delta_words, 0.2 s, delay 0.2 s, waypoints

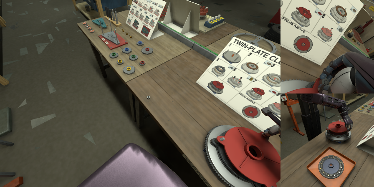R 499 456 128, -2 100 0, 95 1 32, 9, tips 13 28 104, 20 48 105, 6 52 106, -8 36 47, -18 35 43. Base. Head 50 55. Camera 1432, 0 82 58, 100 0 0

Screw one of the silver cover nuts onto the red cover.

R right 2 down 1 near 1 tipnear 1 cw 40 close 9t500510497i499497499m500492497r499500500l501499501 B500500500
